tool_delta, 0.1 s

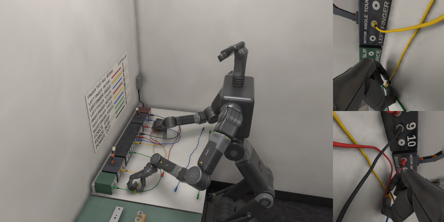R -62 1293 1842, 16 76 62, -96 -3 28, 8, tips 17 31 106, 18 64 108, 6 44 74, -10 40 66, -22 39 59. L -194 1295 1241, -20 77 -61, 96 2 -29, 7, tips 17 -31 106, 18 -63 108, 7 -43 75, -10 -40 66, -22 -39 59. Base. Camera 1296, -1 53 85, 100 1 0

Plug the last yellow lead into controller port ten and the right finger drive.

R502498503501500499499t500500500i500498500m500500500r500500500l500500500 L501501501500500500499t500500500i500500499m500500500r500500500l500500500 B500500500
